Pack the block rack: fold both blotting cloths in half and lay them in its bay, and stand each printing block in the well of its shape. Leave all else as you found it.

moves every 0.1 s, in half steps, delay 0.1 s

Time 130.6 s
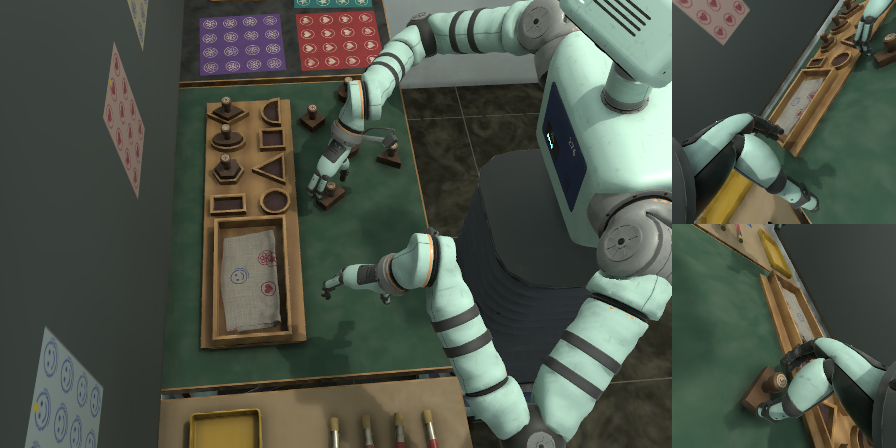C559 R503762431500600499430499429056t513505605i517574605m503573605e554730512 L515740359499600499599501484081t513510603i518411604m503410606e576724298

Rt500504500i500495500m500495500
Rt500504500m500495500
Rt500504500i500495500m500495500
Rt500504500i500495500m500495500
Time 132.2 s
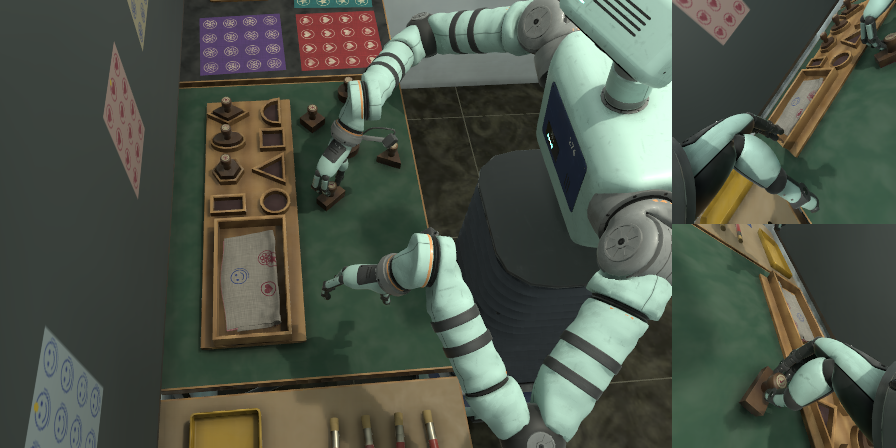C559 R503762431500600499430499429018t513521605i518553606m503551606e554730512 L515740359499600499599501484081t513510603i518411604m503410606e576724298

Rt501513497i499490497m500497498
Rt501516496i499489497
Rm501496498
Rt501515496i500489496
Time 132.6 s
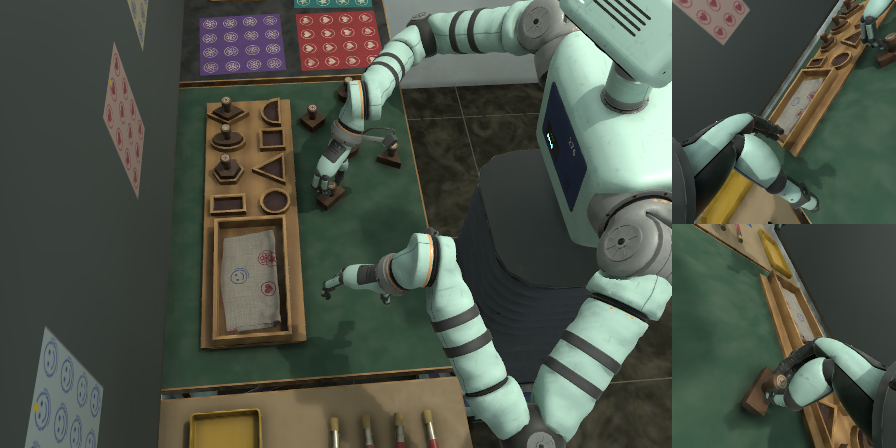C559 R503762431500600499430499429016t513522605i518551606m503550605e554730512 L515740359499600499599501484081t513510603i518411604m503410606e576724298

hold
Rt502516496
Rt502516495
hold
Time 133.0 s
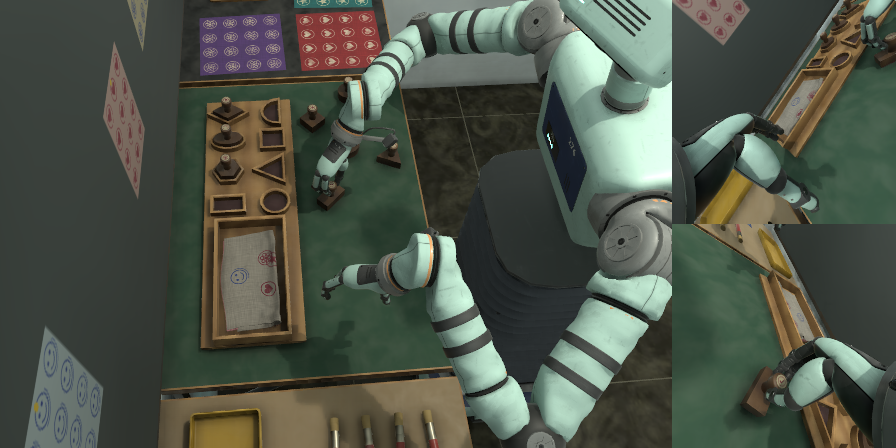C559 R503762431500600499430499429015t513522605i519551606m504550605e554730512 L515741359499600499599501484081t513510603i518411604m503410606e576724298

Rt502517495i498489496m500495498
hold
R500490500t502517495i498488496
R497482499500502500500t503518495
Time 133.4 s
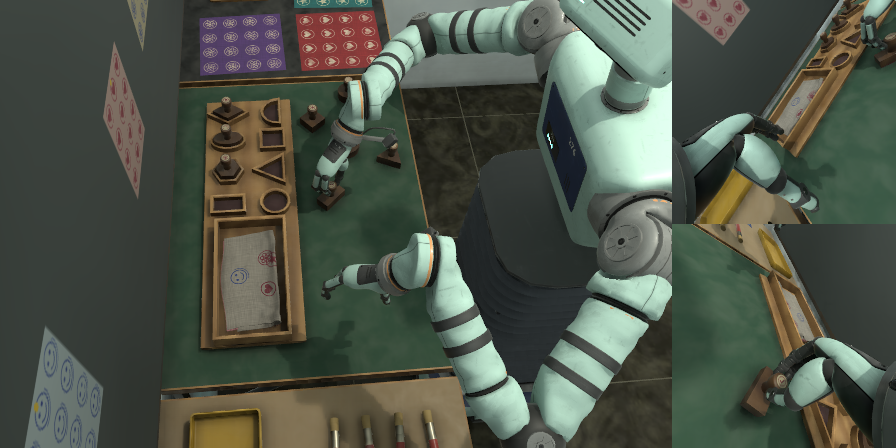C559 R503762431500600499430499429015t513523604i518551606m504550605e554730512 L515740359499600499599501484081t513510603i518411604m503410606e576724298

R493472498500504500500i499487495
R487464498500506500500
R478462497500512500500
R466464495500516500500
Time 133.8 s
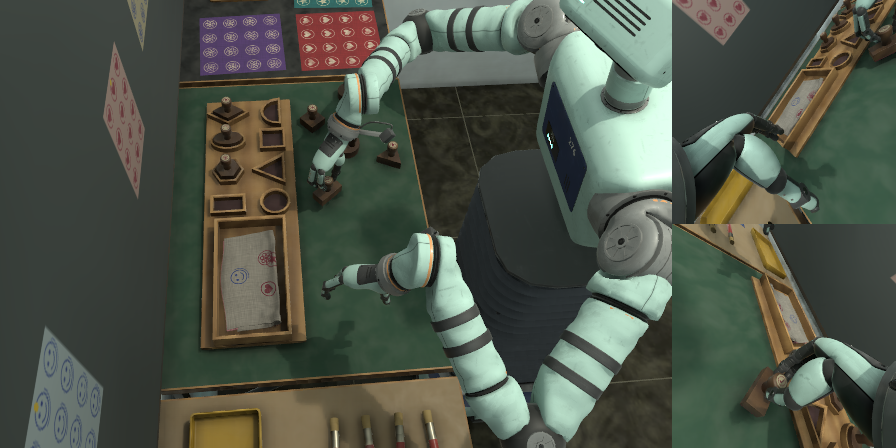C559 R500756430500600499427500432015t513523605i518551606m504550605e551727511 L515740359499600499599501484081t513510603i518411604m503410606e576724298

R455474493500520500500t502519494
R446484492500524500500
R440490492500528500500t502520494i499486495m500494498
R437494491501530502500
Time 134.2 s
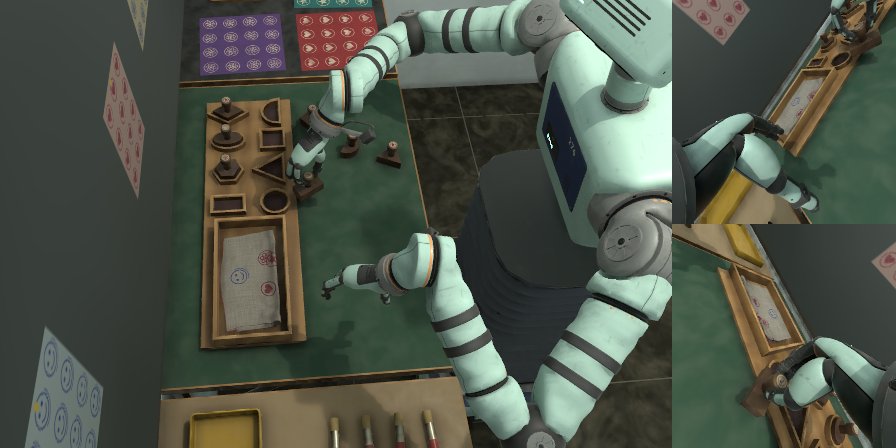C559 R489752429501600499416500445015t513523605i518551606m504550605e545724506 L515741359499600499599501484081t513510603i518411604m503410606e576724298

R435496492501532502500
R435496492501532502500
R435496490499532503500
R435496492499532503500
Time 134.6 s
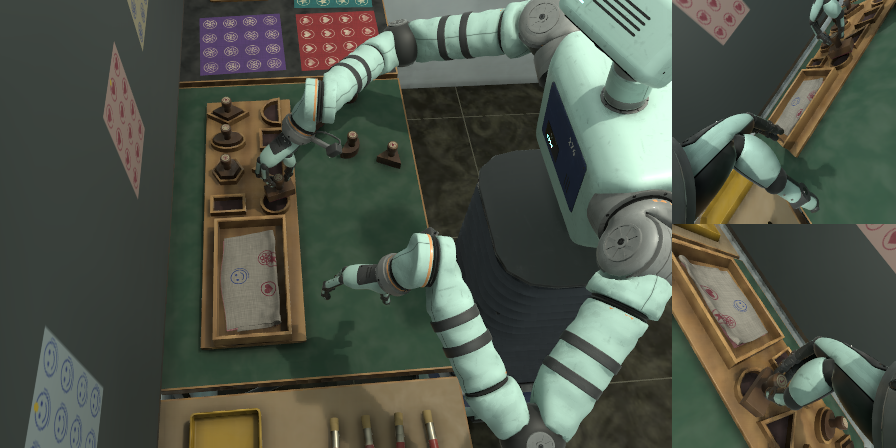C559 R474751427501600500406501466015t513523605i518551606m503550605e539722496 L515741359499600499599501485081t513510603i518411604m503410606e576724298

R438498493501530502500
R440500492501528502500
R442500491501526502500
R444502493501522502500
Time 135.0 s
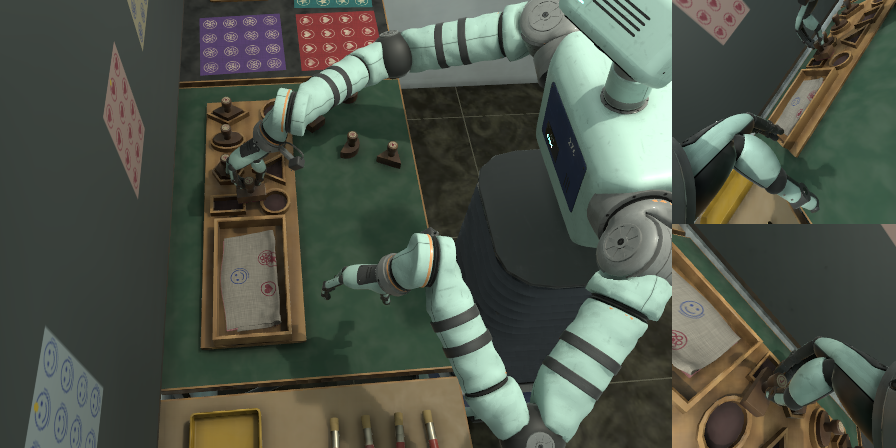C559 R460752425501600499401501488015t513523605i518551606m503550605e534719484 L515741359499600499599501485081t513510603i518411604m503410606e576724298

R454504496501516502500
R467508497501510502500
R480510499
R489508500
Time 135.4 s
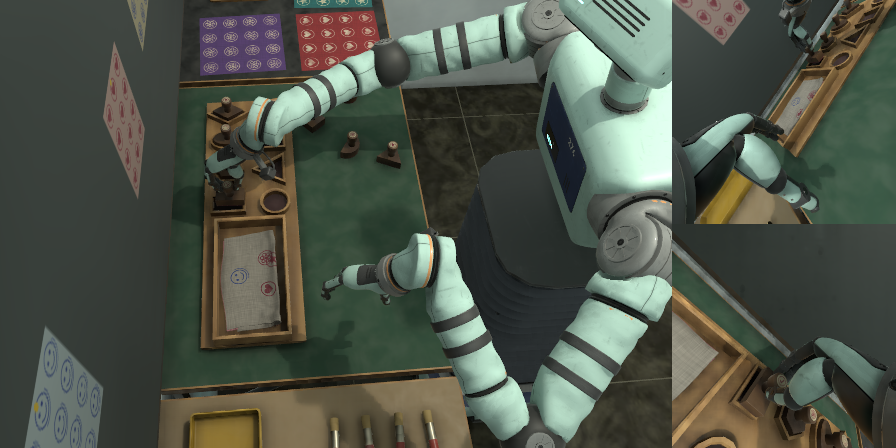C559 R450754423502600500400502499015t513523605i518551606m503550605e531714473 L515741359499600499599501484081t513510603i518411604m503410606e576724298

R496506501
R501502502499502503500
hold
hold
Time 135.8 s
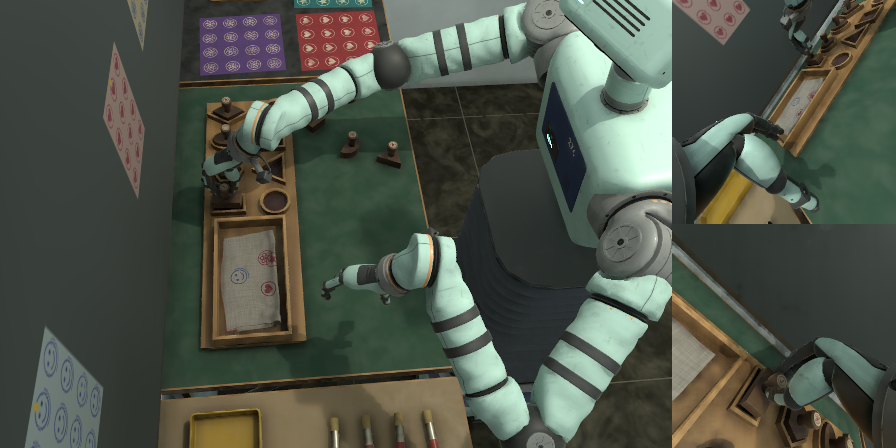C559 R449755423500600499400500500015t513523605i518551606m503550605e531714471 L515741359499600499599501484081t513510603i518411604m503410606e576724298

R504498501501494502500
R504496501501490502500
R504496501498492501500t501519493
R504498501498492501500
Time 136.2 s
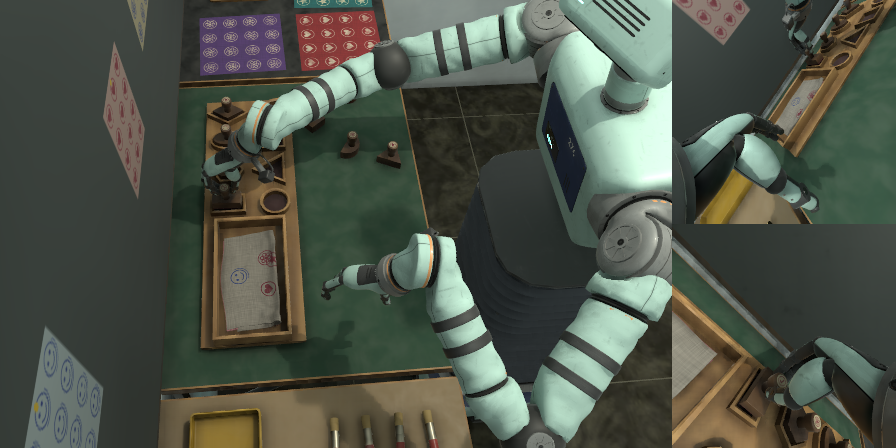C559 R449755423499600499400499495015t513523605i518551606m503550605e531714472 L515741359499600499599501484081t513510603i518411604m503410606e576724298

hold
hold
hold
hold
hold
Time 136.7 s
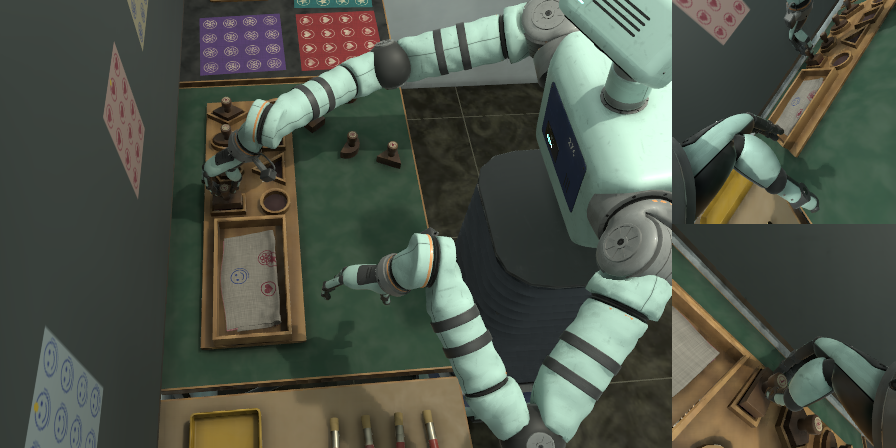C559 R449756423499600499400499492015t513523604i518551606m503550605e531715473 L515741359499600499599501484081t513510603i518411604m503410606e576724298

R504496501
R504500501
R503502501
R503502501
R504502501
R504504501
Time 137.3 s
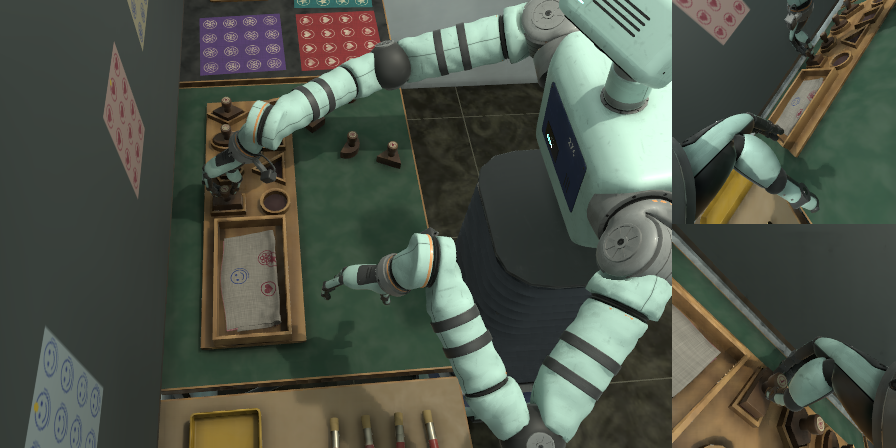C559 R449757423499600499400499492015t513523604i518551606m503550605e531715472 L515741359499600499599501484081t513510603i518411604m503410606e576724298

R503504501
R503502501
R503502501
R503502501t500518494m501494497
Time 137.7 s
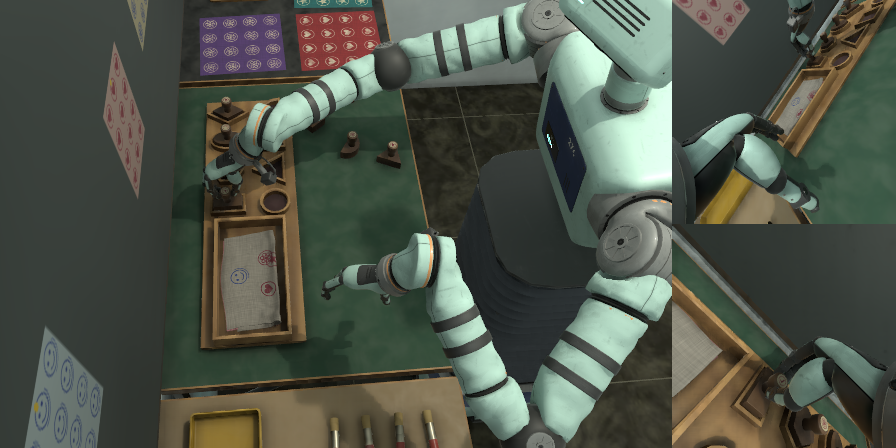C559 R449758423499600499400499492015t513523604i518552606m503550605e531716472 L515741359499600499599501484081t513510603i518411604m503410606e576724298

R505502502
hold
hold
R503496501
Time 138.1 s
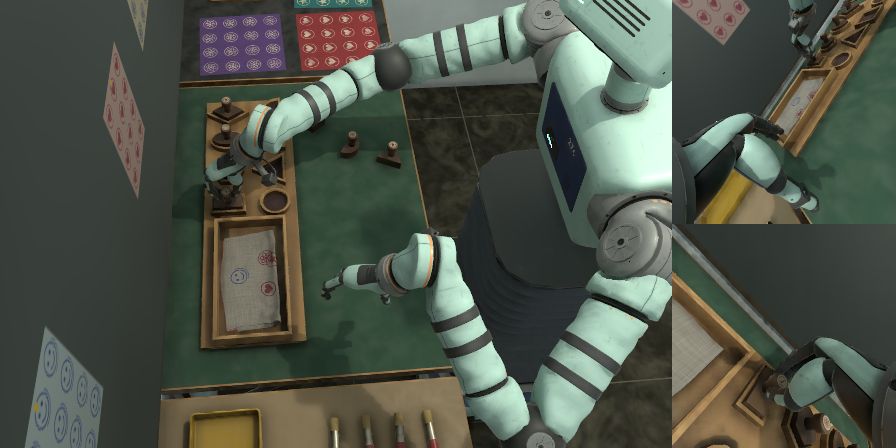C559 R449759423499600499400499492015t513523604i518551606m504550605e532716472 L515741359499600499599501484081t513510603i518411604m503410606e576724298

hold
R503498501t500510498i500493498m500497499
Rt500501500i500500501m500499500
R503498501t500499500i500501500m500501500
Rt500499500i500502500m500502500
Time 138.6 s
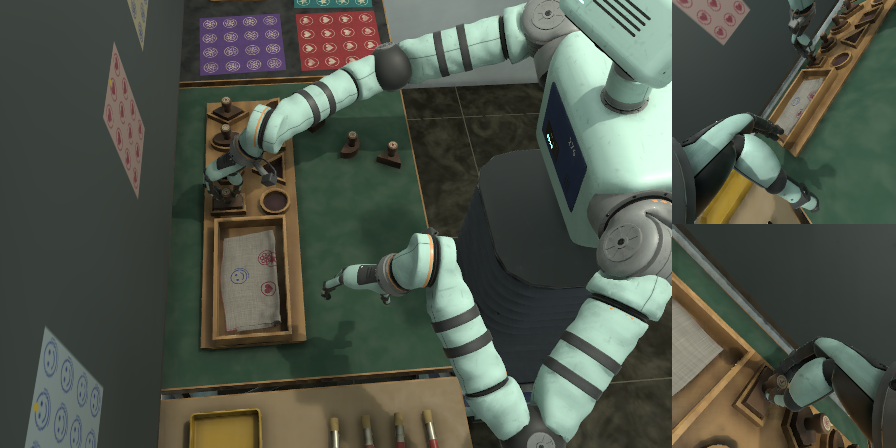C559 R449759423499600499400499492017t513522605i518552607m503551605e532716472 L515740359499600499599501484081t513510603i518411604m503410606e576724298

Rt500499499i500502499m500503499
Rt500498500i500503500m500503500
Rt500492500i500510500m500510500
Rt500487500i500514499m500515500
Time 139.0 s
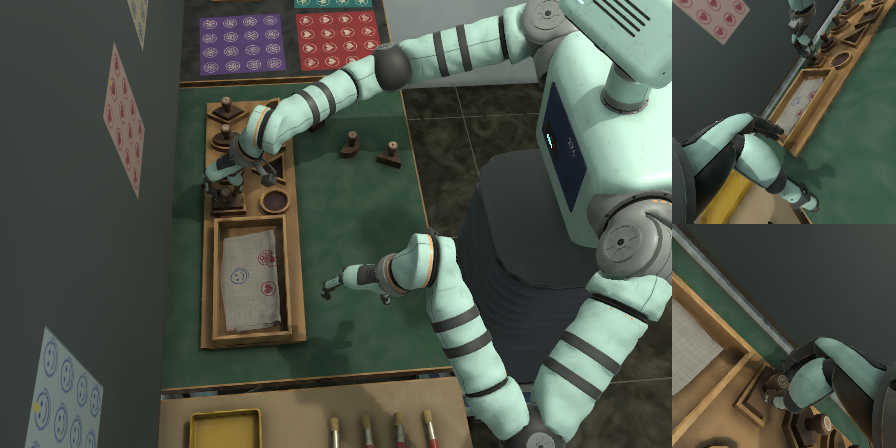C559 R449759423499600499400499492022t513520604i518555606m503554605e532716472 L515741359499600499599501484081t513510603i518411604m503410606e576724298

Rt500490500i500512499m500513500
Rt500496500
hold
hold
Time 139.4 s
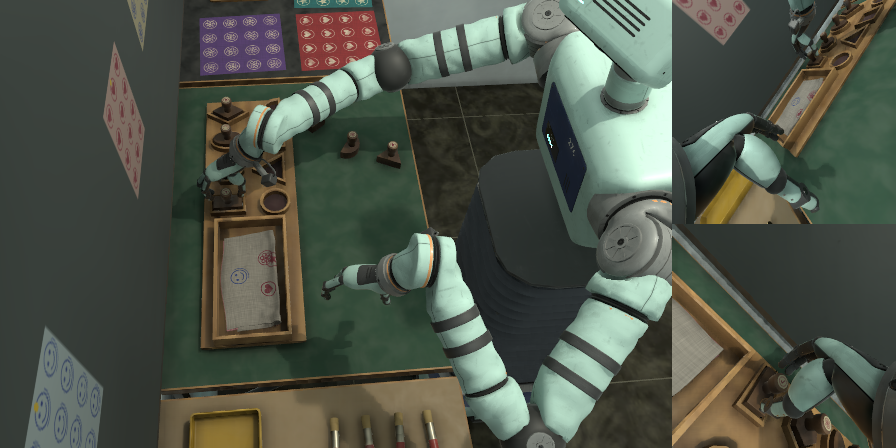C559 R449759423499600499400499492045t513510604i518568605m503568605e532716472 L515741359499600499599501484081t513510603i518411604m503410606e576724298

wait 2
R503492501
R503484501
R505474502
R508468504500496500500
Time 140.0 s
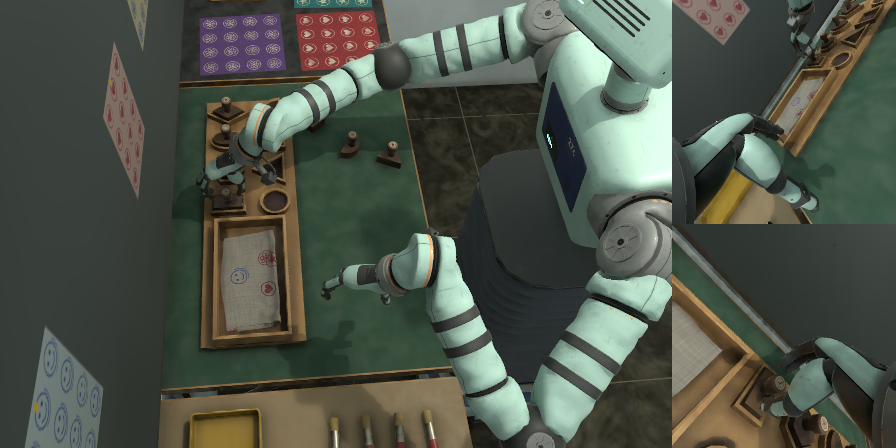C559 R449757423499600499400499492045t513510604i518568605m503568605e531716472 L515741359499600499599501484081t513510603i518411604m503410606e576724298

R513468506500490500500
R517468513500484500500
R526472518500476500500
R532476523500470500500
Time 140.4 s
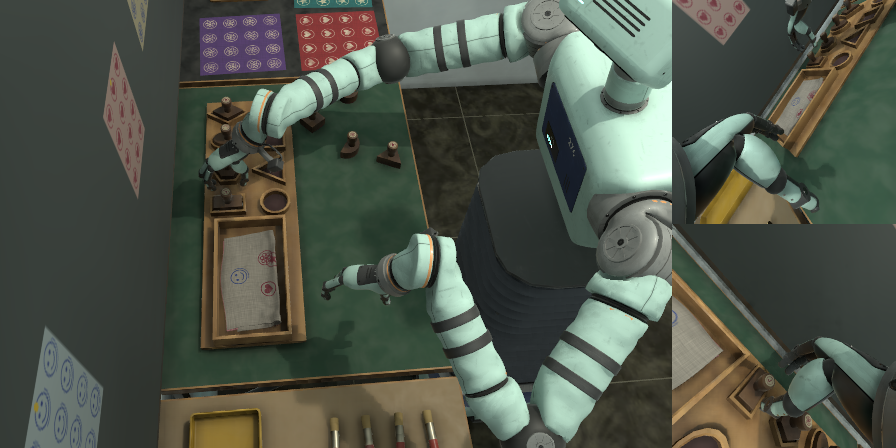C559 R452751424499600499402499483045t513510604i518568605m503568605e531715477 L515741359499600499599501484081t513510603i518411604m503410606e576724298

R535482526499468498500
R537492527499468498500
R539496526499468498500
R542498527499468498500
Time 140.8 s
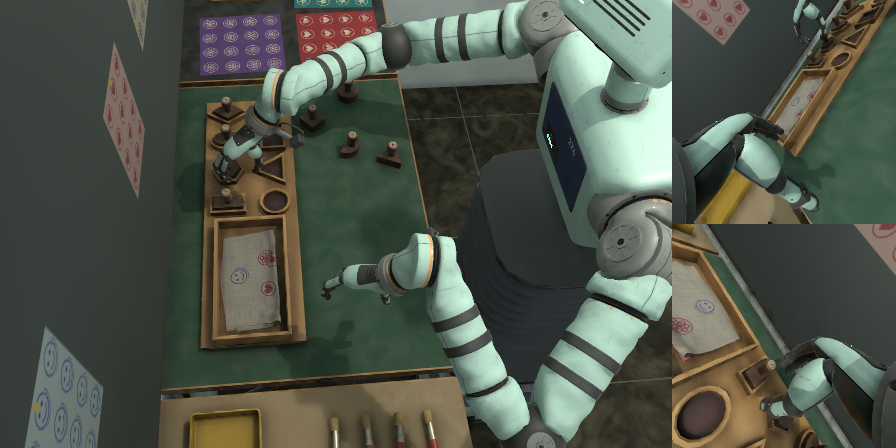C559 R460748430499600499408499460045t513510604i518568605m503568605e534717488 L515741359499600499599501484081t513510603i518411604m503410606e576724298

R542498527500468500500
R542498527500466500500
R543498525499466498500
R543500525499468498500
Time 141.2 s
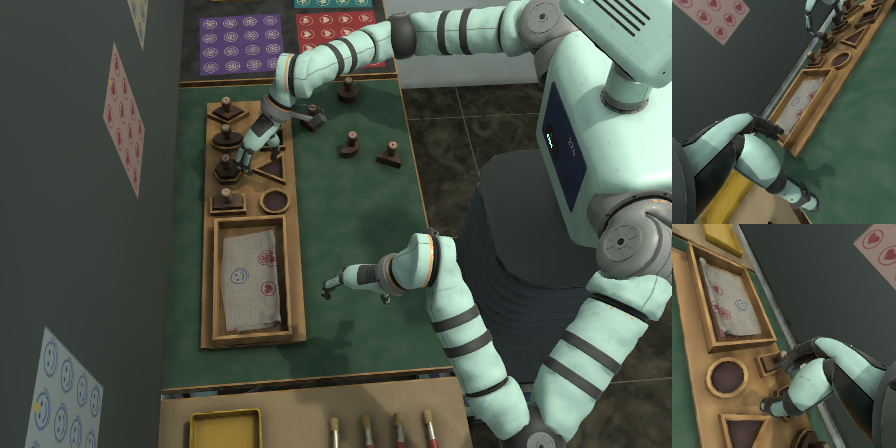C559 R469748435499600499421499438045t513510604i518568605m503568605e539719499 L515740359499600499599501484081t513510603i518411604m503410606e576724298

R542500527499468498500
R542500527499466498500
R542500527499466498500
R542498527499468498500
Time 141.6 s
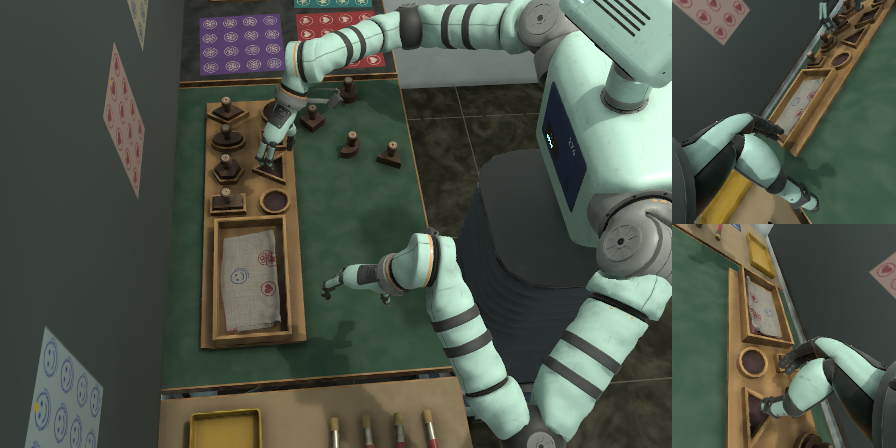C559 R478749441499600499439499420045t513510604i518568605m503568605e544720507 L515740359499600499599501484081t513510603i518411604m503410606e576724298

R541500526499468498500
R541500526500466500500
R542500527500466500500
R542500527499468498500
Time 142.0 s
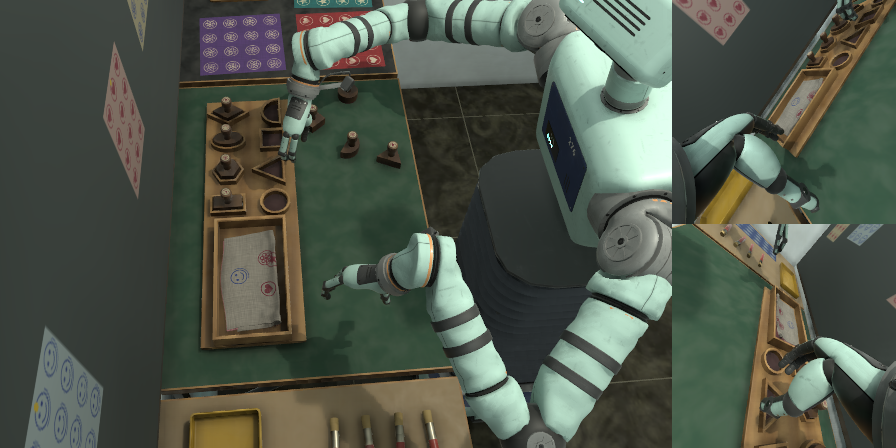C559 R487749447499600499461498408045t513510604i518568605m503568605e548720514 L515740359499600499599501484081t513510603i518411604m503410606e576724298

R539500526501468497500
R539500524501466497500
R541500526499468498500
R542498527499468498500
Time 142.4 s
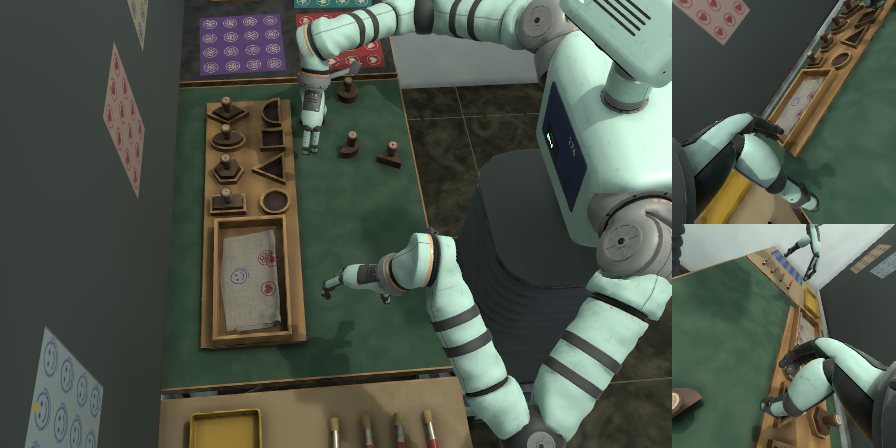C559 R496750453500600499485499401045t513510604i518568605m503568605e552720519 L515740359499600499599501484081t513510603i518411604m503410606e576724298

R542498527500466500500
R541500526500466500500
R540500524499468498500
R541504526501470497500
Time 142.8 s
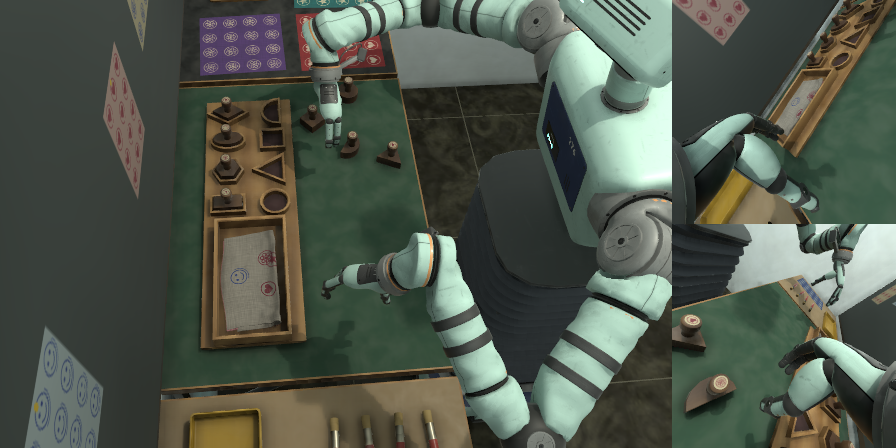C559 R505750459500600499510499401045t513510604i518568605m503568605e556719523 L515740360499600499599501484081t513510603i518411604m503410606e576724298

R540510524502474499500
R538518522500476500500
R533522520499480498500
R525524516501486497500
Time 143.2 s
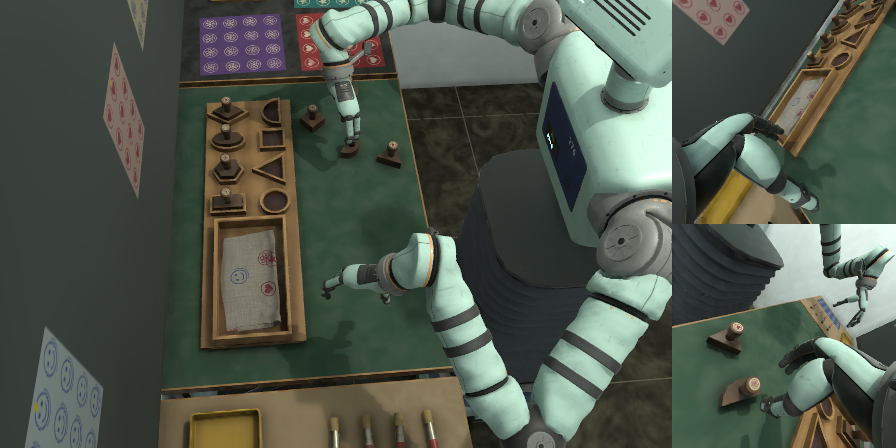C559 R513753464500600499530499404045t513510604i518568605m503568605e560718527 L515740359499600499599501484081t513510603i518411604m503410606e576724298

R517526511502492499500
R508524505
R505520502
R503518501
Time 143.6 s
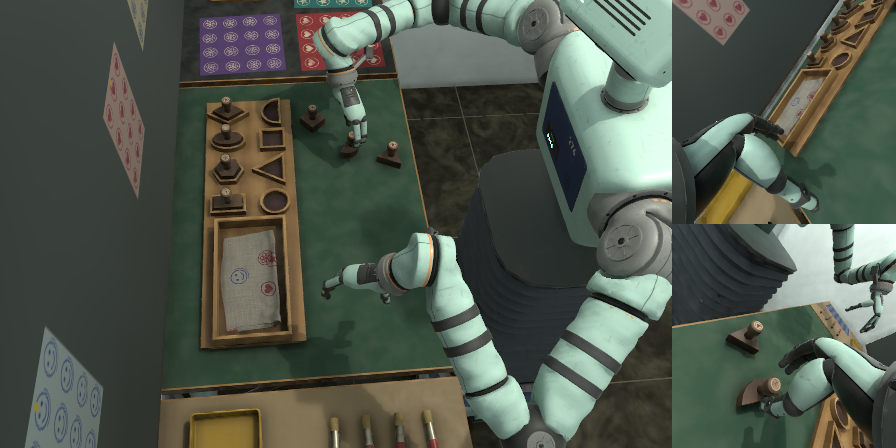C559 R516759466501600499534499406045t513510604i518568605m503568605e563721528 L515740360499600499599501484081t513510603i518411604m503410606e576724298

R502512499
R502504499
hold
hold
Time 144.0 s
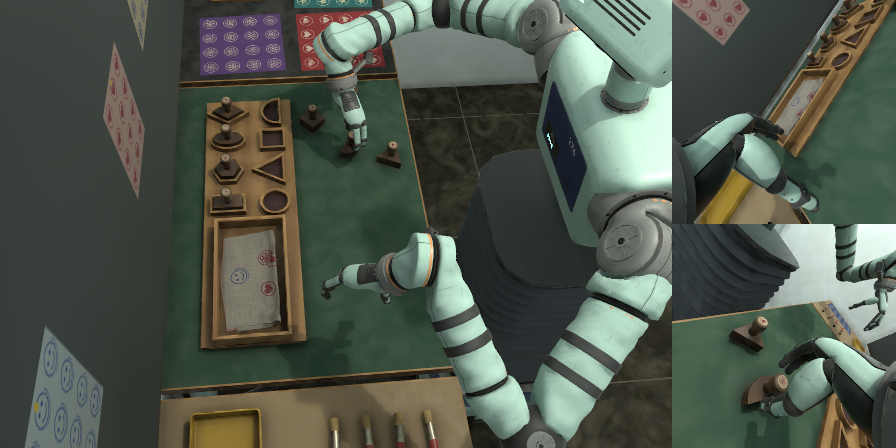C559 R516762466501600499534499406045t513510604i518568605m503568605e564722527 L515740360499600499599501484081t513510603i518411604m503410606e576724298

hold
hold
R502498499
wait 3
Rt500506500i500495500m500495500
hold
Ri500495500m500495500
Rt500504500i500495500m500495500
Rt500504500i500495500m500495500
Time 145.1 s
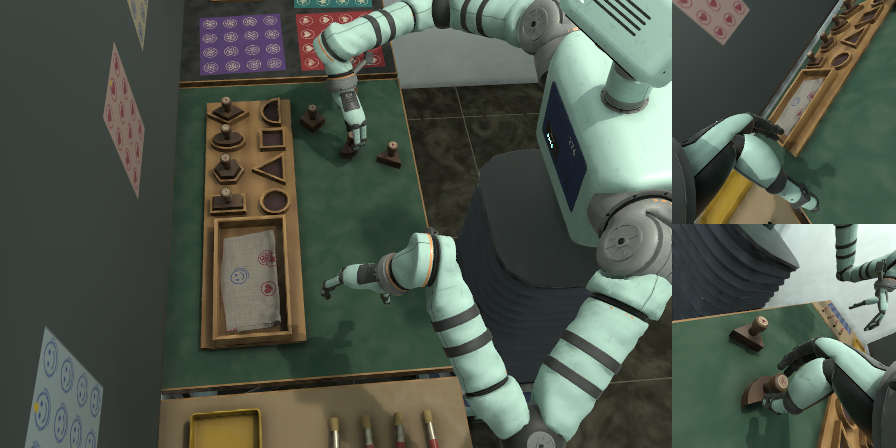C559 R516762466501600499534499406036t513515605i518564605m503564605e564723527 L515740360499600499599501484081t513510603i518411604m503410606e576724298

Rt500504500i500495500m500495500
Rt500504500i500495500m500495500
Rt500504500i500495500m500495500
Rt500504500i500495500m500495500
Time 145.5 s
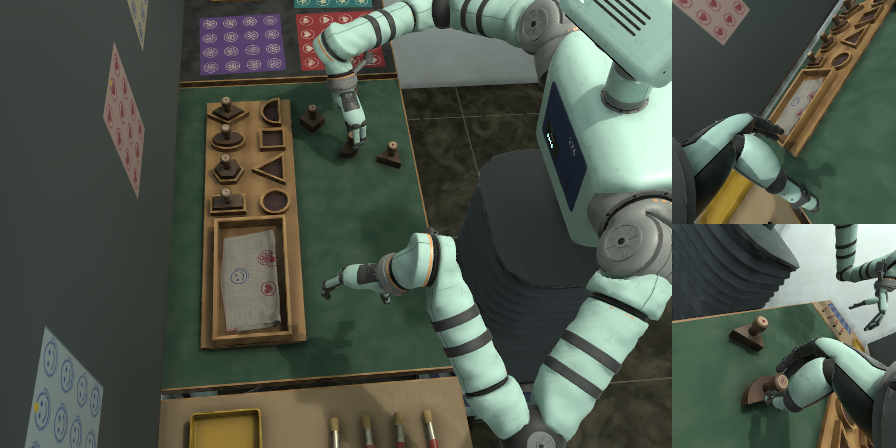C559 R516762466501600499534499406026t513519605i518558605m503558605e564723527 L515740360499600499599501484081t513510603i518411604m503410606e576724298

Rt500505500i500495500m500495500
Rt500505500i500495500m500495500
Rt500501500i500499500m500499500
Rt500507498i500496499m500498499
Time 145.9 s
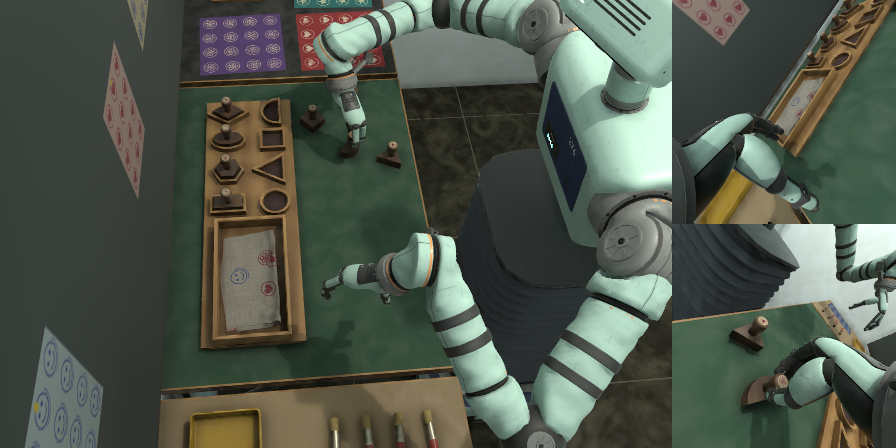C559 R516762466501600499534499406018t513522605i518553606m503553606e564723527 L515740359499600499599501484081t513510603i518411604m503410606e576724298

Rt501515495i499492497m500496498
Rt502520493i499488496m500494497
hold
Rt501513496i500491497
hold
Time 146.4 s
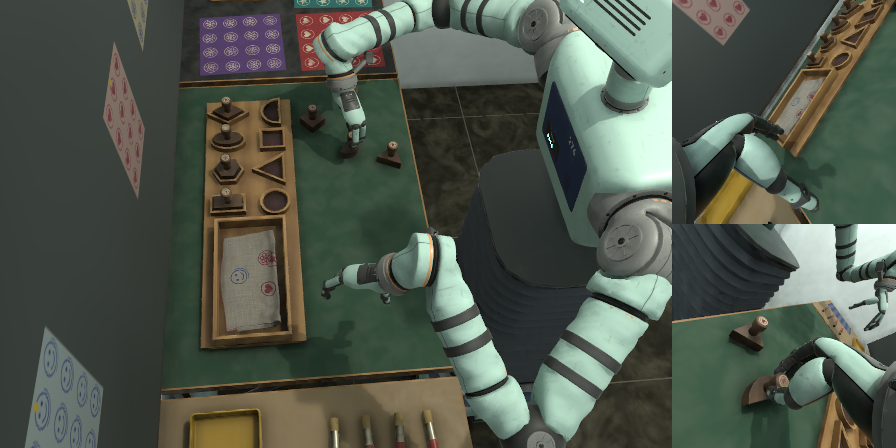C559 R516762466501600499534499406015t513525604i518552605m503553605e564723527 L515740360499600499599501484081t513510603i518411604m503410606e576724298

Rt500512497
Rm501494498
hold
hold
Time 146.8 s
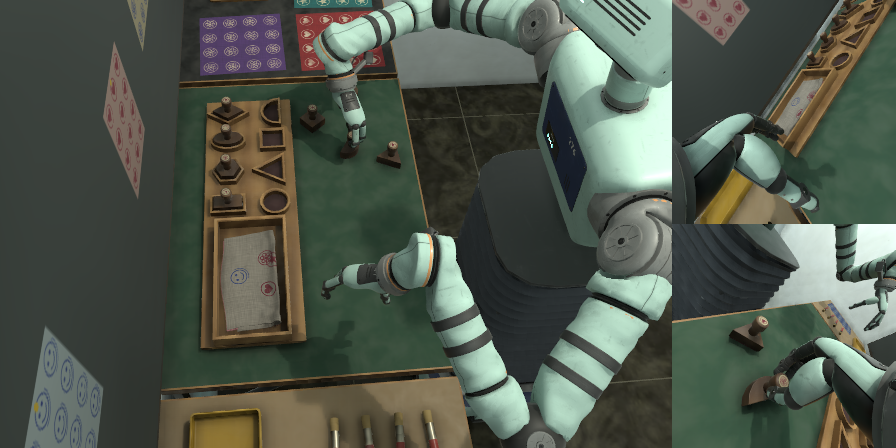C559 R516762466501600499534499406015t513524604i518552605m503553605e564723527 L515740360499600499599501484081t513510603i518411604m503410606e576724298

R502486499
R502476499500502500500
R501468502500506500500
R499460503500508500500
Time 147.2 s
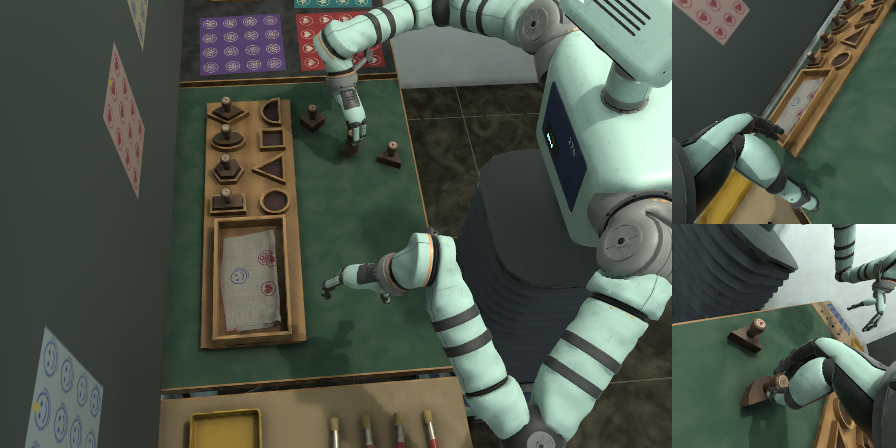C559 R516760466501600499534499406015t513524604i518551605m503553605e564721528 L515740360499600499599501484081t513510603i518411604m503410606e576724298

R496458501500510500500
R494458502500512500500
R489460504500518500500t502514496
R485464505498524501500
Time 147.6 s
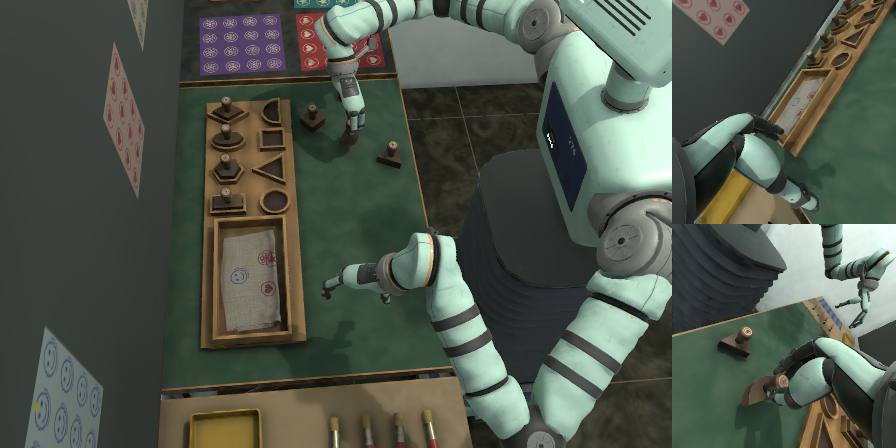C559 R514751467501600500526499404015t513524604i518551605m503553605e563716530 L515740360499600499599501484081t513510603i518411604m503410606e576724298

R482470509498528501500e503494503
R481474511500530500500
R481476511500530500500
R480480509500530500500
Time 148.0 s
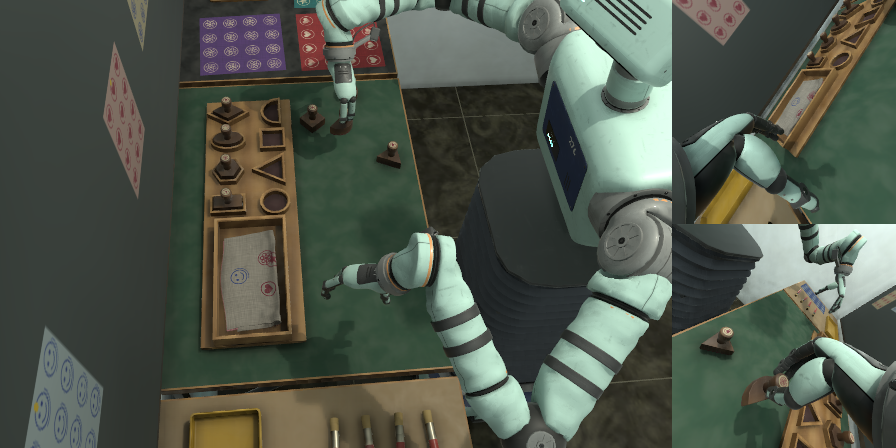C559 R510745468501600499506499400015t513524605i518551605m503553605e564713532 L515740360499600499599501484081t513510603i518411604m503410606e576724298

R482488509500530500500
R486494507500530500500
R486496507500532500500
R486496509501532502500
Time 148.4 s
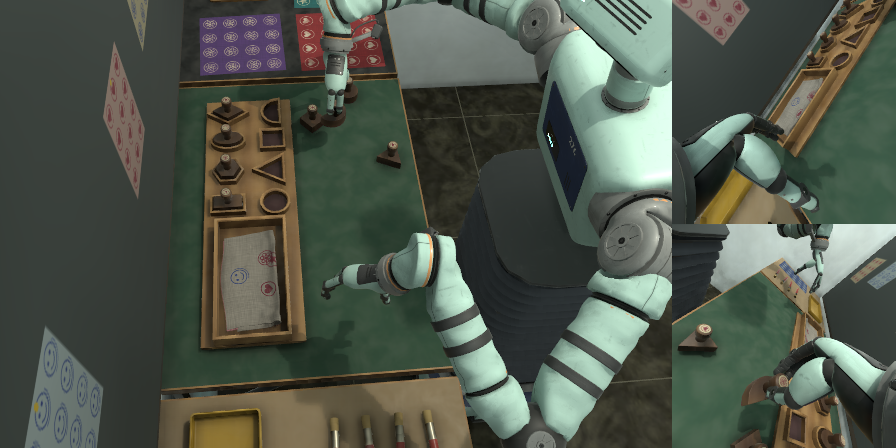C559 R506743470501600499483499402015t513524605i518551605m503553605e566711533 L515741360499600499599501484081t513510603i518411604m503410606e576724298

R486496509501530502500
R486496507500530500500
R485496505498530501500
R486496507499532503500
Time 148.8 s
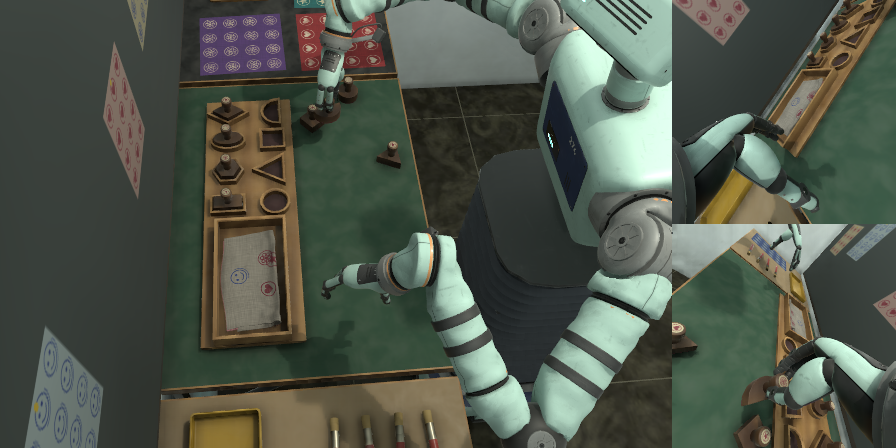C559 R502742472501600499460499408015t513524605i518551605m503553605e568710535 L515740360499600499599501484081t513510603i518411604m503410606e576724298

R486496507501532502500
R486496507500530500500
R486496507500530500500
R484496508501530502500
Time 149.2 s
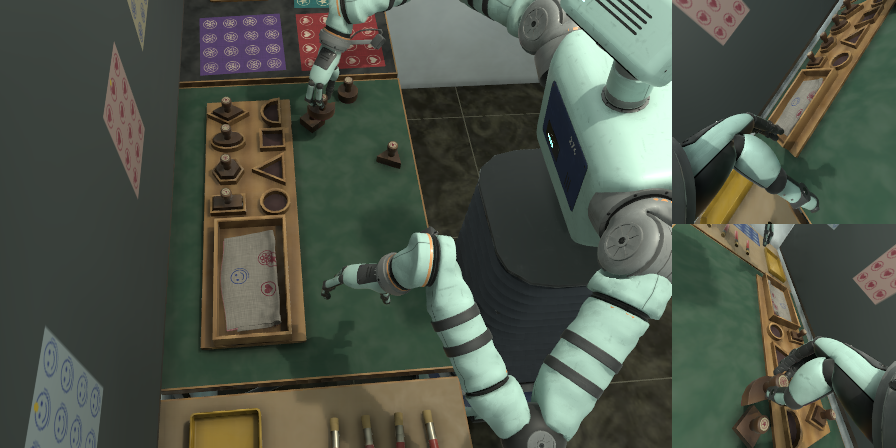C559 R498742474500600498439499421015t513524605i518551605m503553605e569709536 L515740360499600499599501484081t513510603i518411604m503410606e576724298

R486498507501530502500
R486498507500532500500e496506495
R486498507500532500500
R486498507500530500500
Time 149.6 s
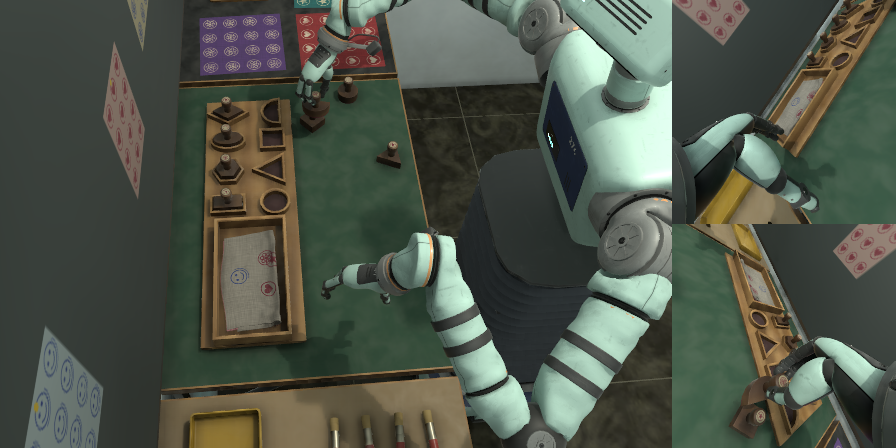C559 R494742475500600498422499438015t513524605i518551605m503553605e569708536 L515740360499600499599501484081t513510603i518411604m503410606e576724298

R486496507500530500500
R486496507501530502500
R486498507501530502500
R486496507500532500500i499493498
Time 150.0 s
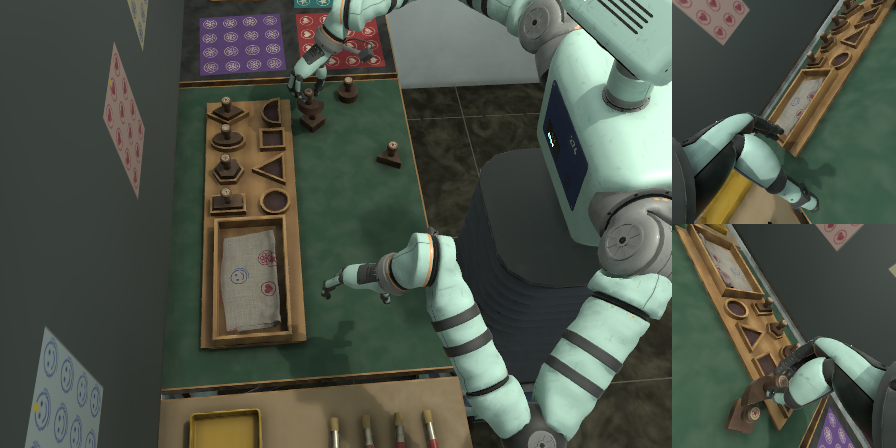C559 R490743477499600499409499458015t513524605i518551605m503553605e567708535 L515741360499600499599501484081t513510603i518411604m503410606e576724298

R486496507500532500500
R486496507503530501500
R486496509503530501500
R486496507500530500500
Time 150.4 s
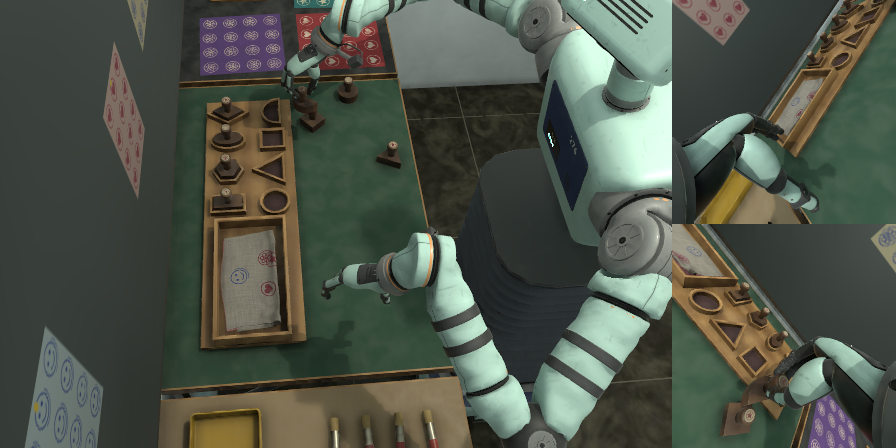C559 R486743479499600499402499481015t513524604i518551605m503553605e564708534 L515740360499600499599501484081t513510603i518411604m503410606e576724298

R486496507500530500500
R486494507501530502500
R486494507501532502500
R486496507500532500500
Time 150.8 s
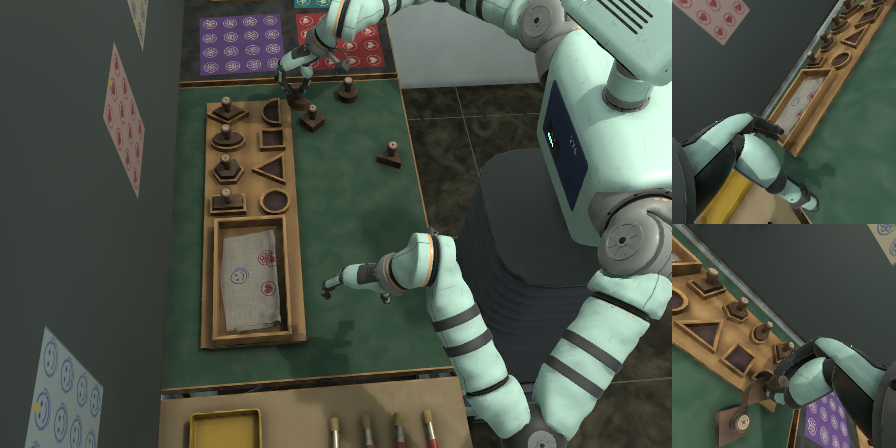C559 R482742481499600499400499504015t513524604i518551605m503553605e561708531 L515740360499600499599501484081t513510603i518411604m503410606e576724298

R486498507500530500500
R486498507500530500500
R486496507501530502500
R484498510503530501500
